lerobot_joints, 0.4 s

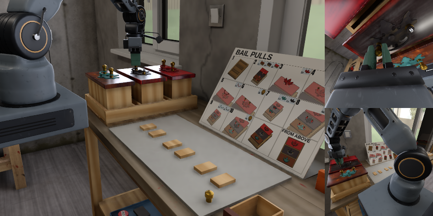R joints -24 37 91 0 52 -124, 521 204 189, 0 0 -100, -53 -85 0, 17. Torso joints 581. Base. Camera -81 -795 376, 56 76 -32, 80 -60 0
{"j1.pos": -23.8, "j2.pos": 36.8, "j3.pos": 91.0, "j4.pos": 0.0, "j5.pos": 52.2, "j6.pos": -124.2, "grip.pos": 19, "t1.pos": 581.0, "forward.pos": 0.0, "left.pos": 0.0, "turn_left.pos": 0.0}

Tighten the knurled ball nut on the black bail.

{"j1.pos": -23.7, "j2.pos": 36.9, "j3.pos": 90.8, "j4.pos": 0.1, "j5.pos": 52.3, "j6.pos": -67.0, "grip.pos": 0, "t1.pos": 581.0, "forward.pos": 0.0, "left.pos": 0.0, "turn_left.pos": 0.0}
